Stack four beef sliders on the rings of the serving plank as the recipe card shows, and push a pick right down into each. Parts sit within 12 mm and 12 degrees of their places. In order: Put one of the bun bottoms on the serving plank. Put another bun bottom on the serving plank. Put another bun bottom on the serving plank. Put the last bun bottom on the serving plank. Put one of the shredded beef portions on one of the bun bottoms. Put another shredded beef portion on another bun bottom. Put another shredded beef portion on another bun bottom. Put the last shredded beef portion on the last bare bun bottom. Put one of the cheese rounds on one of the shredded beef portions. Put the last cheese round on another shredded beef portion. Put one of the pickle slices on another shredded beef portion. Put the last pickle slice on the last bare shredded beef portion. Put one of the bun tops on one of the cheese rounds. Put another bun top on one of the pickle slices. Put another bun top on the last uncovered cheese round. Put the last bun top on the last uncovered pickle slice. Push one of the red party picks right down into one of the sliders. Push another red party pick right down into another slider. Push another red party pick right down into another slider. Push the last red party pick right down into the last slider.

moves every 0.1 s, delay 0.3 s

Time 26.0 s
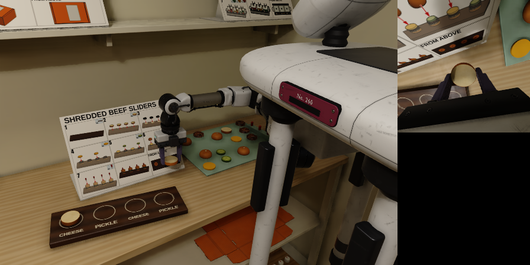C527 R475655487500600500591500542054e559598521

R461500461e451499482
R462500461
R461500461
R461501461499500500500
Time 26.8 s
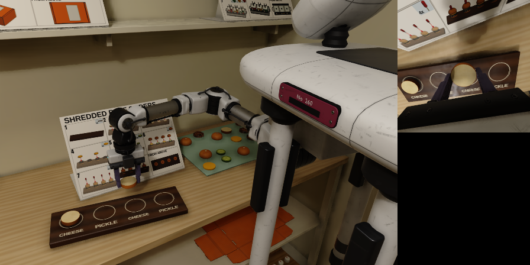C527 R442655452501600500591499542054e516598504

R485511486
R494508494
hold
hold
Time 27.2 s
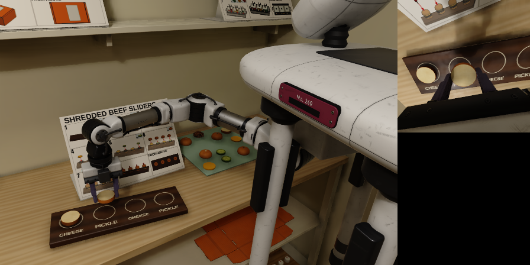C527 R428658437501600500591499542054e501599490

hold
R500506500
R500512500
R501514500
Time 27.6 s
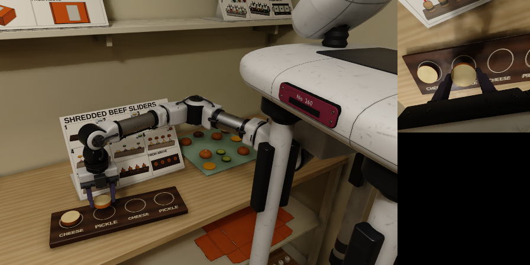C527 R427660436501600500591500542054e500601489

R501513500
R501511500
R500509500
R500506500
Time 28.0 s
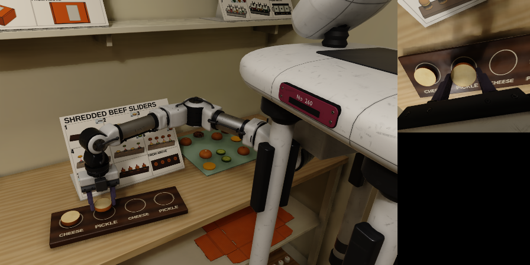C527 R427664436500600500591500542054e500602489

R500503500500500500515
R500501500
hold
hold
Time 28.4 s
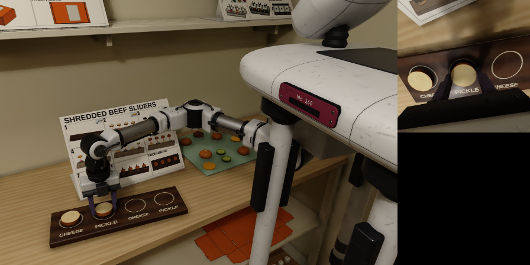C527 R427668436500600500591500542054e500604489

hold
hold
hold
hold
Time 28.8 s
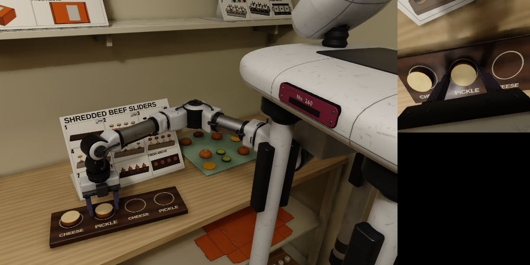C527 R427668436500600500591500542069e500605489

R500492500
R502484502
R509480507
R516482513
R525486521
R533489527
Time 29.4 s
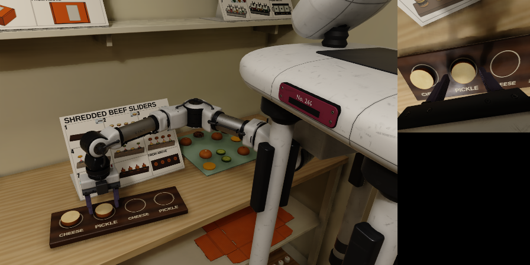C527 R427665436500600500591500542069e500603489

R538492532500501500500
R541496534e544500531
R542499535500501499500e545502528
R542500535500502499500e547502525
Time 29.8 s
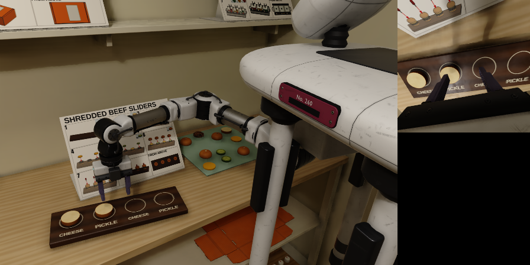C527 R438658445500600500591500542069e510599499

R542500536
R541500537500502499500
R540500538500502499500
R539500539500502500500
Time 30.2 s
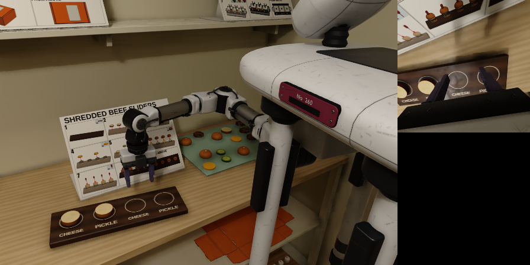C527 R455657460500600500592500540069e530599512

R538500539500502500500
R538501540500502499504
R537501541500502499500
R536500541
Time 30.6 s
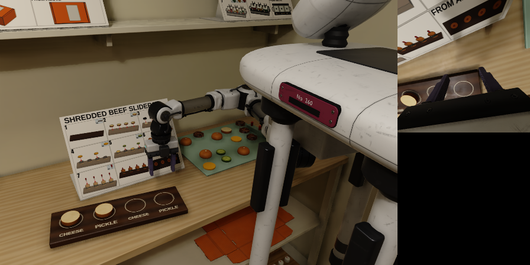C527 R472657477500600500593500537069e553599520

R535500542501502500500
R534500543
R534500544500502499500
R533500544500502499500
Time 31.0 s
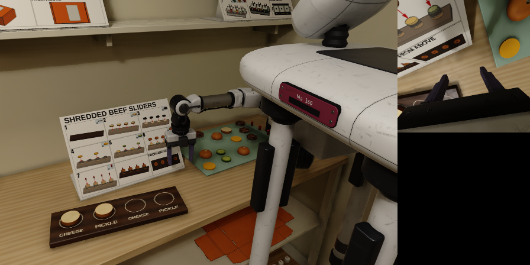C527 R488657496500600499594500535073e575600521

R532500544500502500503
R531500545501502500500
R530500546501502500500
R529500547500502499496
